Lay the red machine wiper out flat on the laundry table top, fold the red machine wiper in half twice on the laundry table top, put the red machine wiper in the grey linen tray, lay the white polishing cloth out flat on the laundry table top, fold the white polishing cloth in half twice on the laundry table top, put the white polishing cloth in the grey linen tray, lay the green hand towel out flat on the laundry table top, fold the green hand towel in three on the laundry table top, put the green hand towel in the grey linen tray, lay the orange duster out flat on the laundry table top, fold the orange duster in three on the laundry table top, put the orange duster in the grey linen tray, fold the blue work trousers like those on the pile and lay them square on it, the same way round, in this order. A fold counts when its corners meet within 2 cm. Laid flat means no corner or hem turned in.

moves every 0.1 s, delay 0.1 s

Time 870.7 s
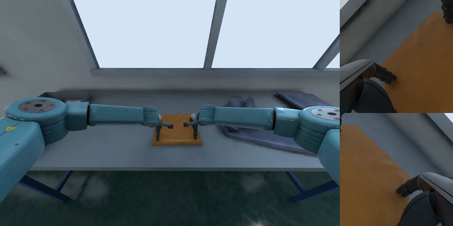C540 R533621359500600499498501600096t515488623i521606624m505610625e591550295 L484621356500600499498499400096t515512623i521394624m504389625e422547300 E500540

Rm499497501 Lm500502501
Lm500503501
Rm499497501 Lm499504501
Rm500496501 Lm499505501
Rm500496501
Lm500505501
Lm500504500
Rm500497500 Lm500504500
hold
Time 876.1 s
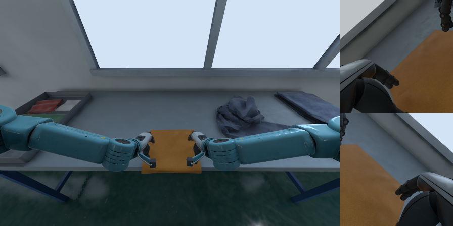C540 R526613321490599514490485598093t515492624i521601625m504600625e604551287 L477613320510599513488514402072t515493627i521408628m504402626e399546290 E500540

R499495485513492507500t500504501i500498500e515509485 L499495487513508493500t500505499i500496499m500500499
R499496485513492507500t500499500m500498500 L499496487513507493500t500496501i500502501m500502500
R499496487513492507500t500499500i500499500m500499500 L499496487513507493500t500501499i500502500m500501500
R500495486514491507500t500506501i500494501m500497500 L499495487513507493500t500495500i500504500m500503500
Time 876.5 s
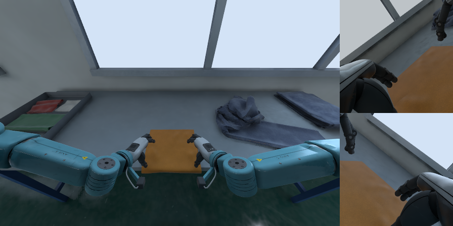C540 R525610315476592532480463591087t515496625i521598626m504598625e613556278 L477610315524592532479537410086t515502626i521401626m504401625e390552282 E500540

R500495486514491507500t500501499i500498500m500498500 L499495487513508493500t500504499i500496499
R499496487513492507500t500501499i500499499m500498500 L499496486514508492500t500500499i500496498m500503500
R500500485513494507500t500499499i500501499e510512482 L499500484514506492500
R502503482514495507500t500501500i500499500m500497500e508515482 L498504482514504493500t500498499i500501499m500502500e489524477
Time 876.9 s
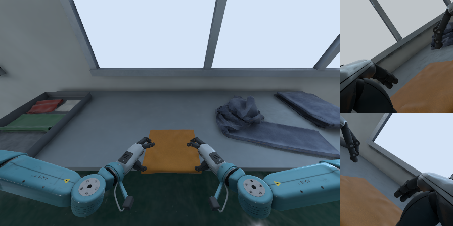C540 R524608310463581546475444579082t515498625i521595625m504596625e618562270 L477608309537581545474556421084t515502625i521402626m504404625e384559274 E500540

R504505481515496507500t500501500m500499500e506516481 L497504482514504493500i500503500
R503505481515496507500t500503500i500497500e504516483 L496504481515504492500t500497500i500501500m500502500e492522477
R503504480515496508500t500508501i500494501m500498500e502515486 L496504481515504492500t500492501i500504501m500504500e495520480
R503506481514497507500t500499500i500501500m500499500 L497507482514503493500t500499500i500503500m500501500e497520481
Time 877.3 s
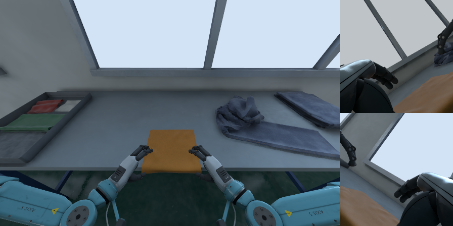C540 R525610303454568557477428566079t515500625i521593626m504594625e620567264 L476609303547568557477571434081t515500624i521404626m504406625e381566267 E500540

R502512488511499505500t500503500i500498500m500497500 L499513488511501495500e503522486
R500520495509501503500t500497499i500503499m500501500 L500521495509499497500
R500525498507503502500m500501500 L499525499507497498500
R500524498506503502500 L499523499506497498500t500501500
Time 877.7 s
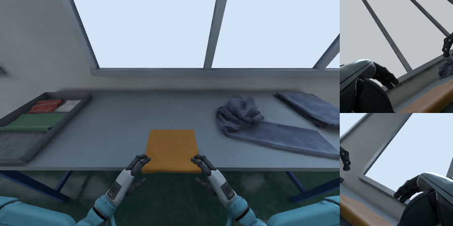C540 R526614298448553567482417552074t515503625i521591626m504592625e618574262 L475614298552554566481583447077t515499624i521407626m504407625e382575261 E500540

R500515499504502501500 L499514498504498499500
hold
L500501500
hold
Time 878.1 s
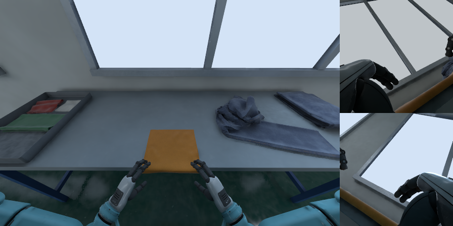C540 R526620298449548572485413547078t515500624i521594625m504593625e614580261 L475620298551548571484586452078t515500624i521407626m504407625e385581260 E500540

R500500500
R500500505t500503500i500497500m500499500 L501500506t500498500i500499500m500501500
R501501515t500507501i500495501m500498500 L503500515t500494500i500502500m500502500
R502502520t500501500i500499500m500499500 L503500519500499500500t500497500i500501500
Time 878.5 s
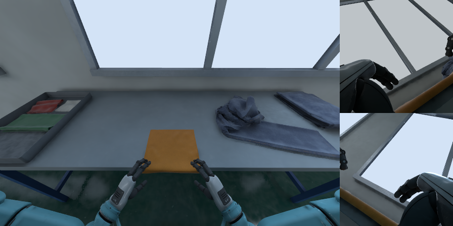C540 R526620299450548571484413548076t515502624i521592625m504593625e614580262 L475620300551549571484586452077t515499624i521407626m504407625e386581261 E500540

R502502517t500506500i500496500m500498500 L501501516i500503500m500502500
R501501512t500500499i500499500m500498500 L499501512t500498500i500503500m500504500
R501501510t500503500i500498500 L499502510i500503500e502497506
R501500507t500511500i500492500m500494500 L499500507t500495500i500503500m500505500
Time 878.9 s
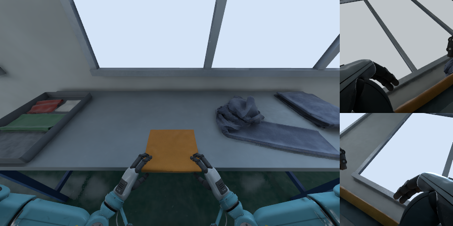C540 R527621306449548571484413548069t515506624i521589626m504591625e614578263 L476621306550549571485586452070t515495624i521410626m504411625e387580263 E500540

R501498503t500505500i500496500m500495500 L500497502t500495500i500503500m500505500
R501495498t500504500i500496500m500491500 L500494497t500495500i500508500m500509500
R501493497t500503500i500495500m500495500e503495501 L499492497t500495500i500511500m500505500
R501492497t500509500i500490500m500491500 L499492497t500491500i500511500m500508500
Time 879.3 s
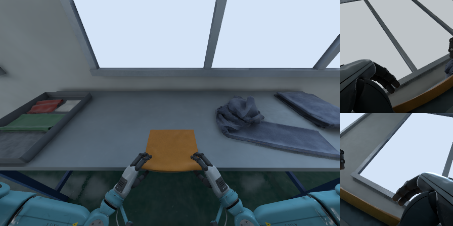C540 R527620307449548571484413548056t515512624i521583626m504583625e615578264 L476619306550549571485586452057t515490624i521417626m504419625e387579264 E500540

R501492498t500502500i500496500m500499500 L498492498t500489500i500505500m500505500
R501496498t500508499i500495499m500495499 L498495498t500489500i501507500m500509500
R501500499t500501500i500497500m500497500 L498500499t500490500i501506500m500505500
R501503499t500506500i500492500m500492500 L499503499t500490500i500511500m500508500
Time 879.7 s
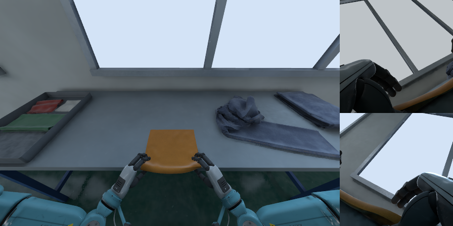C540 R527617306450548571484413548042t515519624i521575625m504577625e616576264 L475617306550549571485586452036t516478624i521427626m504427625e385578263 E500540

R501503499t500509500i500489500m500489500 L499503499t500497500i500506500m500505500
R500503498t500511500i500488500m500488500 L500503498t500494500i500507500m500509500
R500503498t500511500m500488500 L500504498t500497500i500507500m500505500
R501503499t500504500i500495500m500495500 L499504499t500496500i500507500m500505500
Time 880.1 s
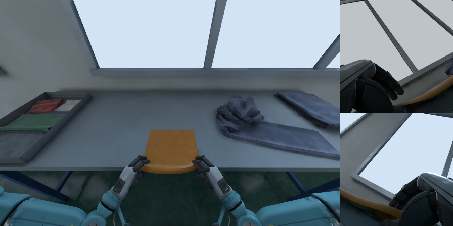C540 R528619305449549571484414548018t516529625i521562625m504563625e616576263 L475618305550549572485586452018t516470624i521437626m504437625e385578262 E500540

R501503499t500504500i500495500m500495500 L499503499t499496500i500507499m500505500
Rt499505500i500495500m500495500 L500503499t499496500i500507499m500505500
R500501500t499505500i500494500m500495500 L500502499t500495500i500506500m500505500
Rt499506500i500494500m500495500 Lt500495500i500505500m500505500
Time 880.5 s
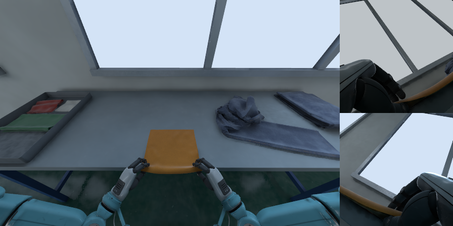C540 R528620305449549571484414548009t516533625i521557626m504557626e615577263 L474619305550549571485586452008t515466625i521445625m504442625e385579262 E500540

Rt499507500i500494500m500495500 Lt500495500i500505500m500505500
R501497503497498499500t499508499i500494499m500495500 L500497502497503500500t500495500i500506499m500505500
R501492506492494499500t499510499i500494499m500494500 L499492506492506501500t500494500m500506500
R501488509487492499500t499512498m500494499 L499489508487509502500m500506499
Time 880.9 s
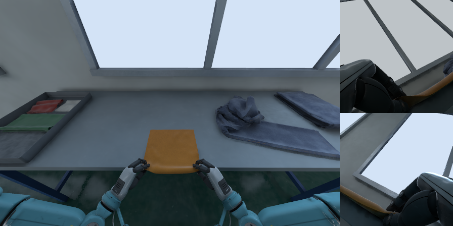C540 R528619305447553566482417552002t516534627i521551626m504551626e618573263 L474618305553553567482584448000t515464626i522449626m504447626e383576262 E500540

R501486510486491498500t500515496i499493498m500497498 L499488508485510502500t500493498m500502499
R500487508485490498500t500516495i499491497m500496497 L499488507485510502500t501481494i498512496m500505497e485469500
R501487507485490498500t500516494i499490496e515475491 L499487507486510502500t502471488i497518492m500508495e488470500
R501490506488492499500t500517495i499489496m500495498 L499490506489508501500t503465484i497522489m501510494
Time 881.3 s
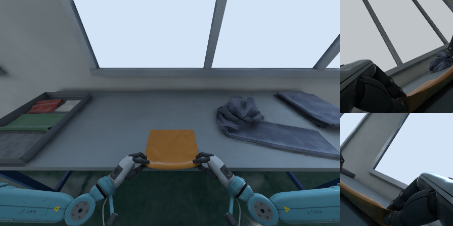C540 R528614308441567546471430565000t516537626i521552626m504551626e624562261 L474614308559566546471570435000t515462626i522449626m504450625e377563262 E500540

Rt500518494i499489496
Rt500519493i498488495m501494497 L500499500498501500500
Rt500520493i498488495
hold
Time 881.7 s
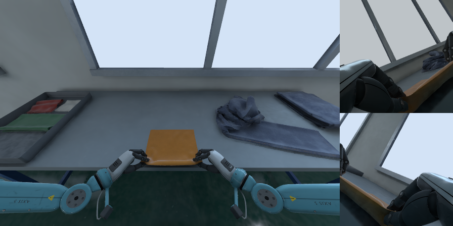C540 R528613309440569541469433568000t516537626i521551626m504550626e625560260 L474612308560569540469567432000t515462626i521449626m506450625e376560262 E500540

Ri499487495
Le498506492
Le496512485
L500500500e496515481
Le497515482
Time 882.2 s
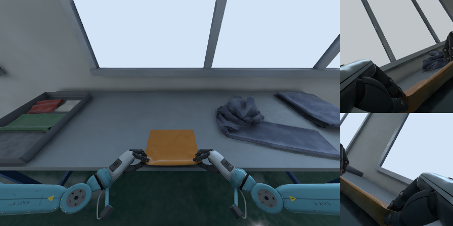C540 R528613309440569541469433567000t516537626i522551626m505550626e625560260 L474613308560569540469567432000t515462626i521449626m506450625e375564257 E500540

Le498514482
Le499514483
Le499514483
Le500514483
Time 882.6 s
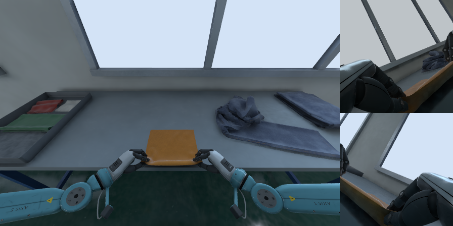C540 R528613309440569541469433567000t516537626i522551626m505550626e625560260 L474613308560569540469567432000t515462626i521449626m506450625e374570250 E500540

Le501514483
Le502514483
Le503515483
Le504514483
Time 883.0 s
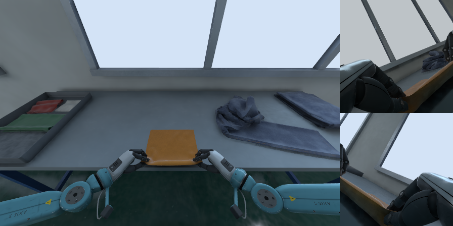C540 R528613309440569541469433567000t516537626i522551626m505550626e625560260 L474613308560569540469567432000t515462626i521449626m506450625e375575244 E500540

Le504514484
Le505514484
Le506514484
Le506513485
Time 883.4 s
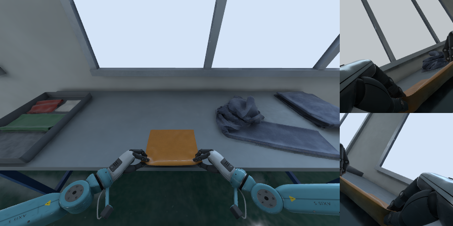C540 R528613309440569541469433568000t516537626i522551626m505550626e625560260 L474613308560569540469567432000t515462626i521449626m506450625e376580237 E500540

Le507513486
L500500500e507512487
Le506510488
Le506509490
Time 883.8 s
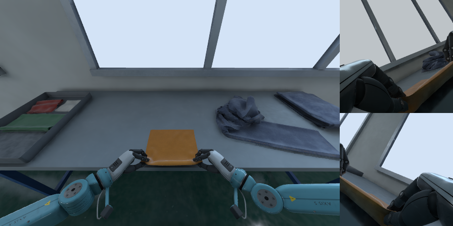C540 R528613309440569541469433568000t516537626i522551626m505550626e625560260 L474612308560569540469567432000t515462626i521449626m506450625e379586231 E500540

Le506508491
Le506508491
Le506507492
Le506507492
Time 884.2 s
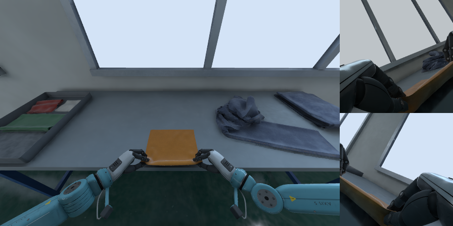C540 R528613309440569541469433567000t516537626i522551626m505550626e625560260 L474612308560569540469567432000t515462626i521449626m506450625e382589228 E500540

Re501502497
Re503507490
Re504512484
Re504513482
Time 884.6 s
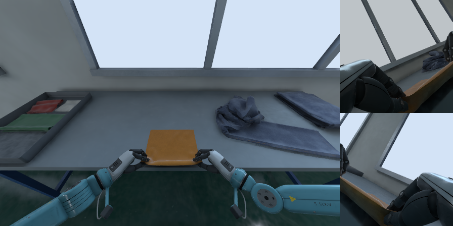C540 R528613309440569541469433568000t516537626i522551626m505550626e626563256 L474613308560569540469567432000t515462626i521449626m506450625e383591226 E500540

Re503513483
Re502513484
Re501513484
Re500512484
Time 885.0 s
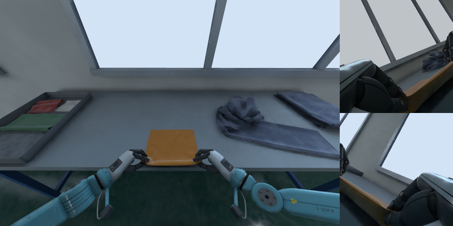C540 R528613309440569541469433568000t516537626i522551626m505550626e627568249 L474613308560569540469567432000t515462626i521449626m506450625e383591226 E500540

Re500513484
Re499513484
Re498513484
Re497513484
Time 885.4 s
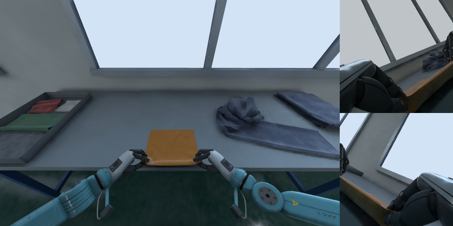C540 R528613309440569541469433568000t516537626i522551626m505550626e626573243 L474613308560569540469567432000t515462626i521449626m506450625e383591226 E500540

Re497515484
Re496514484
Re495514484
Re494513484
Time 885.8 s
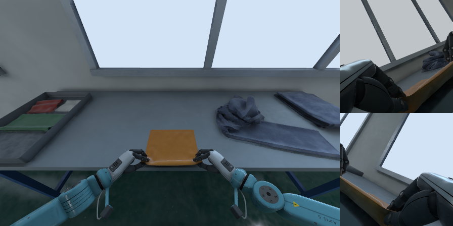C540 R528613309440569541469433568000t516537626i522551626m505550626e625578238 L474613308560569540469567432000t515462626i521449626m506450625e383591225 E500540

Re494513485
Re494512487
Re494511488
Re494509490
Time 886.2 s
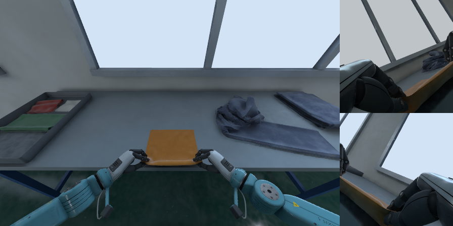C540 R528613309440569541469433568000t516537626i522551626m505550626e622584231 L474613308560569540469567432000t515462626i521449626m506450625e383591226 E500540

Re494508491
Re495508492
Re495507492
Re495507493
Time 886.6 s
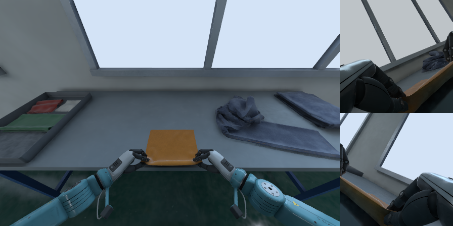C540 R528613309440569541469433567000t516537626i522551626m505550626e620587227 L474613308560569540469567432000t515462626i521449626m506450625e383591226 E500540

Re495506493
R500498502497499499500e502498505 L500497502497501500500
R500492506490497499500e514480527 L501493506490503501500e486482527
R500489508484496498500 L500490509484504503500
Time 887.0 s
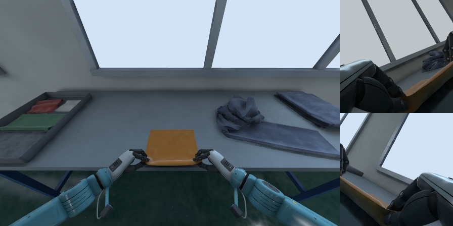C540 R528612309440570539469434568000t516537626i522551626m505550626e619588227 L474612308561569539469566432000t515462626i521449626m506450625e382590227 E500540

R501489510482496497500t501522493i498487495m500494497 L499489510482504503500
R502489510481496497500t501525491i498485494m500493497 L498489510482504503500
R502489510481496497500t501528489i498483493m500492496 L499489510481504503500
R502489511482497498500t502530487i498481491m500491495 L499490511482503502500
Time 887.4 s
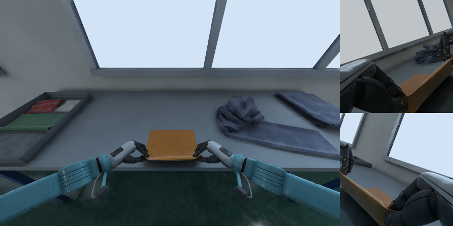C540 R528608312441580515461457581000t516537626i521551626m504550626e627569249 L474608312559579515461544419000t515462626i521449626m506450625e375573248 E500540

R502490513484500498500t502533486i497480491m501490495 L500490512483500502500
R501490513484501498500t503535484i497478489m502490494 L500490513484499502500
R500491513484502499500t502532486i497479490m502491495 L500491513485498501500
R500492513485502499500t502533485i497478490m500490495 L500491513485498501500
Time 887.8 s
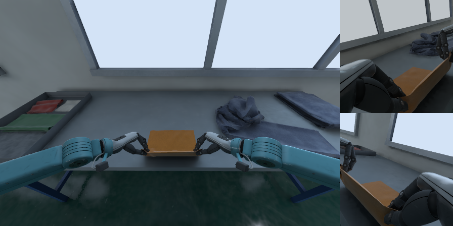C540 R529605316444582497460476588000t517538626i522551626m505550626e626562256 L474604316557582497460524412000t515462626i521449626m506450625e376567257 E500540

R501493513485502499500t502532486i497478490 L500491513485498502500
R501493513485503499500t501528489i498481492m499492496 L501492514486497501500
R500494514486506500500t500522492i498486494m499494497 L501495515486495500500
R500495515487507501500t500519493i498488495m499495497 L500496515486493499500
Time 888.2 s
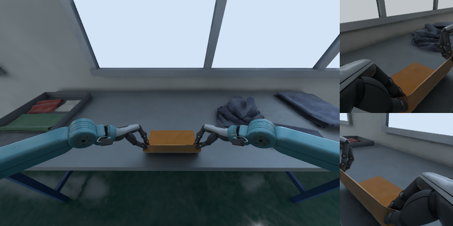C540 R529602321444581481463497593000t517538626i522551626m506550626e623560264 L474601320556581481463504407000t515462626i521449626m506450625e379565264 E500540

R501496516487508501500 L499497516487492499500
R501497516486508501500 L499498516487492500500
R500497516486508500500 L500497516487493500500e509495515
R500498516487508500500i500486495 L500499515487492499500
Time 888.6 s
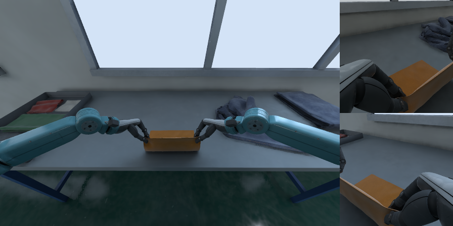C540 R529599328440574470474518595000t516538626i520552626m504550626e618559271 L474599327560575470474483405000t515462626i521449626m506450625e384564272 E500540

R501501516488509501500 L500502515488491499500
R501504515489510502500 L500504515488490499500
R501505515489510502500 L501504515489490499500
R501506515489510501500 L500504515489490498500
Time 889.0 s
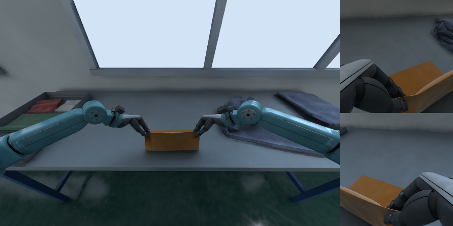C540 R529599333436568466485532593000t517537626i522551626m504550626e615560274 L474599333564568466484468407000t515462626i521449626m506450625e387564275 E500540

R501506515489510501500 L500504515489490498500
R501506514490509501500 L499505515489490499500
R502508513491509502500 L499507513490491499500
R501510511491509502500 L499510512491491498500
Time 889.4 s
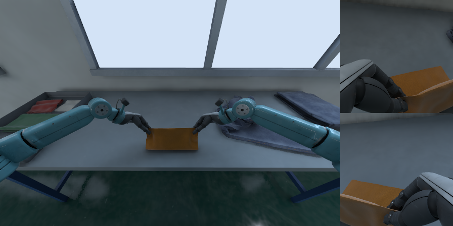C540 R529602339429562465497547588000t517537626i522551626m504550626e612561278 L475601339571561465497453412000t515462626i521449626m506450625e391564279 E500540

R501512511491510502500 L499512512492490497500
R501512511492510502500 L500512512492490497500
R501512512492509503500 L500512512492491498500
R501511511492508503500 L500511511492492498500
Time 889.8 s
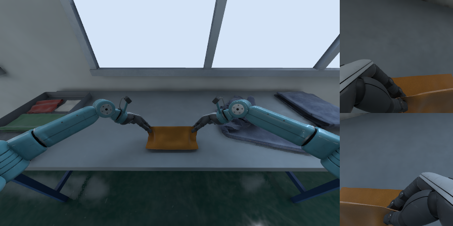C540 R530606344423555468507558581000t517537626i522551626m504550625e608563280 L475605344578554467506442419000t514462626i521449626m506450625e394566281 E500540

R501512510492507502500 L499512510493493498500
R501512509493507502500 L499511509493494498500
R500512510494506502500 L499511509493494498500
R500511509494505502500 L499511509493494498500
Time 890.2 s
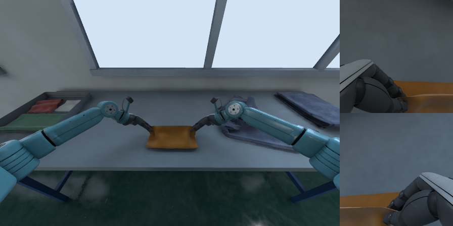C540 R530611349417547471513568572000t517537626i522551626m504550625e604566283 L475610349583547470513432428000t514462626i521449626m506450625e399569283 E500540

R501508507494504502500 L500510507494495498500
R501507505494504502500 L500508505495496498500
R501507505494504502500 L500507504495497498500
R501506504496503501500 L499506503495498499500
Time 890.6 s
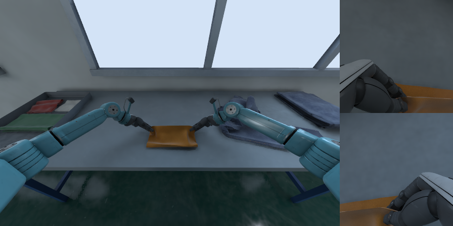C540 R530615352414542472515575565000t517537626i522551626m504550625e600567285 L475614352586542472515425435000t514462626i521449626m506450625e402571285 E500540

R501504503 L500504502
R501501501499500500500
R500500500 L499500500
hold
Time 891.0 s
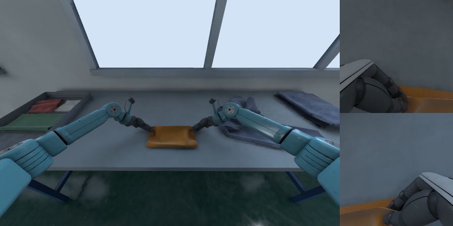C540 R530616353413541472516577562000t517537626i522551626m504550625e599568285 L475615353587540471515423438000t514462626i521449626m506450625e404571285 E500540

hold
hold
R501501501497502501500 L500501502497497499500
R501501503494504502500 L500502504494496498500t504467485
